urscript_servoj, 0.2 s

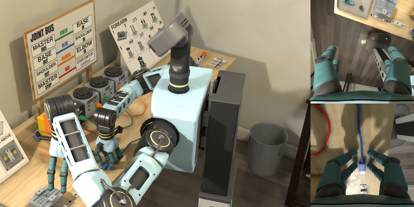R joints 53 33 -81 120 58 -97 -77, 327 -68 16, -1 -4 -100, -94 34 0, 21, tips 18 -18 131, 19 19 131, -19 20 131, -19 -20 131. L joints 114 89 -79 130 -65 116 -43, 302 330 312, 0 0 -100, 0 -100 0, 112, tips 19 66 131, 19 -66 131, -19 -66 131, -19 66 131. Torso joints 683. Base. Camera -185 1251 1221, 20 -81 -55, -97 -25 2
servoj([0.9180, 0.5680, -1.4088, 2.0892, 1.0047, -1.6928, -1.3398]) # right
rq_move(206) # right
set_thumb([0.018, -0.018, 0.131]) # right
set_index([0.019, 0.019, 0.131]) # right
set_middle([-0.019, 0.020, 0.131]) # right
set_ring([-0.019, -0.020, 0.131]) # right
servoj([1.9873, 1.5462, -1.3748, 2.2717, -1.1394, 2.0181, -0.7449]) # left
rq_move(0) # left
set_thumb([0.019, 0.066, 0.131]) # left
set_index([0.019, -0.066, 0.131]) # left
set_middle([-0.019, -0.066, 0.131]) # left
set_ring([-0.019, 0.066, 0.131]) # left
set_torso([0.683])
set_base([0.000, 0.000, 0.0000])

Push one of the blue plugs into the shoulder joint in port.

servoj([0.9161, 0.5673, -1.4114, 2.0850, 1.0028, -1.6910, -1.3413]) # right
rq_move(223) # right
set_thumb([0.018, -0.013, 0.131]) # right
set_index([0.019, 0.016, 0.131]) # right
set_middle([-0.019, 0.014, 0.131]) # right
set_ring([-0.019, -0.015, 0.131]) # right
servoj([1.9868, 1.5442, -1.3753, 2.2693, -1.1401, 2.0184, -0.7454]) # left
set_base([0.000, 0.000, 0.0005])
